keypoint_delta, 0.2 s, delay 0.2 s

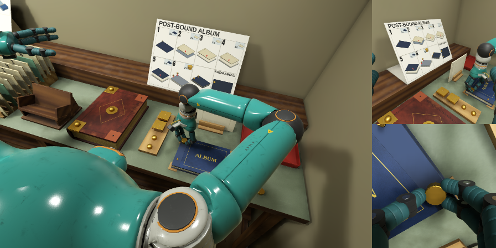R 42 632 514, 0 100 0, -65 1 76, 15, tips 0 -17 145, 12 16 146, -12 15 146. L -395 292 597, 92 7 39, 39 -3 -92, 126, tips 0 75 145, 12 -74 147, -12 -74 147. Base. Camera 676, 5 72 69, 100 -7 0

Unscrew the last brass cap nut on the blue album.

R499500500497500492503500507t500497500i500502500m500502500 L500500500 B500500500
